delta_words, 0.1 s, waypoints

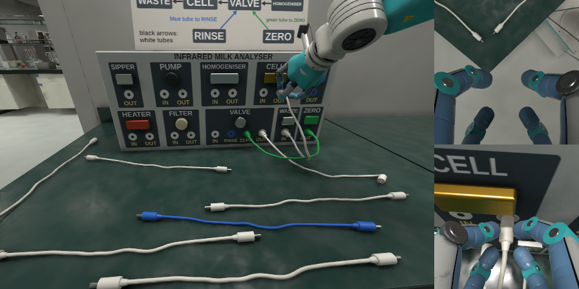R 187 80 502, -12 61 78, 77 56 -31, 22, tips 0 -17 123, 17 0 123, 0 19 123, -19 0 123. L -318 -71 137, 0 100 0, 100 0 8, 40, tips 0 27 123, 27 0 123, 0 -27 123, -27 0 123. Base. Head -5 26. Camera 266, 0 44 90, 100 0 0

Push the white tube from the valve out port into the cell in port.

R up 2 near 6 tipaway 0 close 1t500501500i500500500m500500500r502500500 L right 0 tipaway 0 open 1t500500500i500500500m500500500r500500500 E499500
